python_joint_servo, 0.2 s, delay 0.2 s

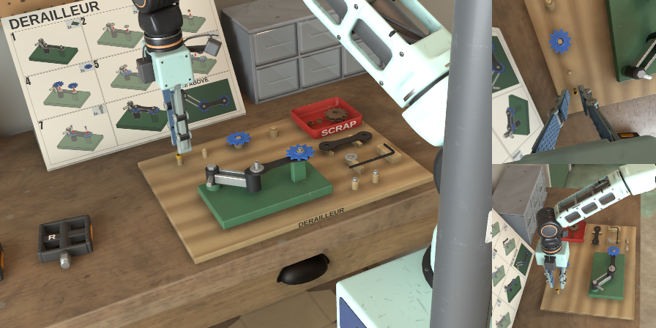R joints -19 50 -2 68 2 63 107, 624 190 946, 0 0 -100, -100 0 0, 25. Torso joints 375. Base. Camera -425 452 1555, 79 -29 -53, -40 -91 -9
arm.servo_j([-0.330, 0.868, -0.036, 1.179, 0.028, 1.096, 1.865])
arm.gripper.move(0.025)
torso.move(0.375)
base.move(0.000, 0.000, 0.000)

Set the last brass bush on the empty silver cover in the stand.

arm.servo_j([-0.339, 0.876, -0.034, 1.167, 0.032, 1.097, 1.874])
